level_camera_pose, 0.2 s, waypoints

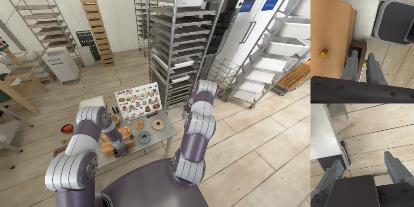R 286 717 534, 0 100 0, 92 0 39, 94. L -236 818 274, 0 100 1, 40 1 -92, 22. Base. Camera 882, 0 73 68, 100 0 0
R571679384500600500592500539094 L441704318500600501540501408022 B500500500

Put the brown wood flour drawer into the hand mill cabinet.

L441702316500600501539501408000
